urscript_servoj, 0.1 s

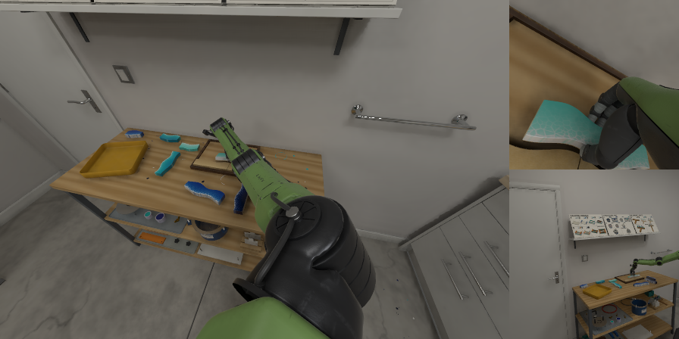R joints 51 35 35 -79 54, 562 -569 891, -8 21 -97, 13 -97 -22, 29, tips 15 25 124, 24 68 125, 7 70 125, -10 43 56. Torso joints 736. Base. Head -57 46. Camera 94 -69 1492, 38 -59 -72, -84 -54 0
servoj([0.8887, 0.6164, 0.6055, -1.3748, 0.9495])
rq_move(177)
set_thumb([0.015, 0.025, 0.124])
set_index([0.024, 0.068, 0.125])
set_middle([0.007, 0.070, 0.125])
set_ring([-0.010, 0.043, 0.056])
set_torso([0.736])
set_base([0.000, 0.000, 0.0000])
set_head([-0.9996, 0.8006])

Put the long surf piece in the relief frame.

servoj([0.8868, 0.6138, 0.5986, -1.3695, 0.9600])
rq_move(216)
set_thumb([0.019, 0.057, 0.112])
set_index([0.022, 0.053, 0.121])
set_middle([0.005, 0.052, 0.118])
